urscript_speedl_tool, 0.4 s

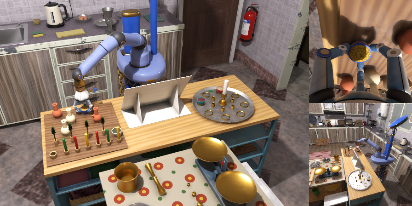R -449 1136 1485, 0 100 0, 7 0 -100, 51, tips 0 -36 146, 29 17 146, -28 16 146. Base. Camera 1176, 0 59 81, 100 0 0

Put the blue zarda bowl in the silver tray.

speedl(in_tool([0.008, -0.002, -0.031, 0.00, 0.00, 0.00]), a=5)
rq_move(190)
set_thumb([0.000, 0.000, 0.000])
set_index([0.000, 0.000, 0.000])
set_middle([-0.002, 0.001, 0.001])
set_base([0.000, 0.000, 0.000])
